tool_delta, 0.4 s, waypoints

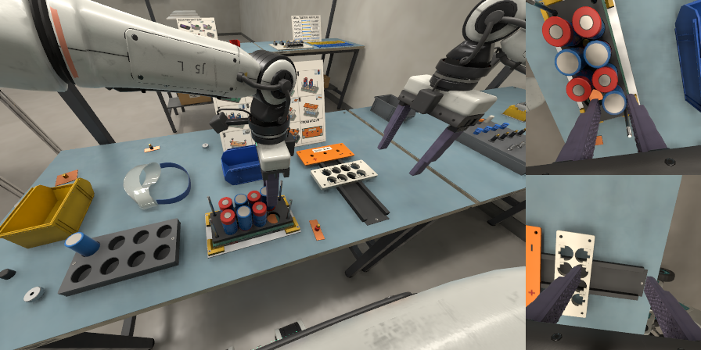R 339 277 339, 0 100 0, 28 0 -96, 92. L 18 338 271, 4 100 0, -15 1 99, 38. Base. Camera 426, 0 71 70, 100 0 0

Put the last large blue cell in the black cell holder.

R500500499500500499500 L500501483499501500500 B500500500
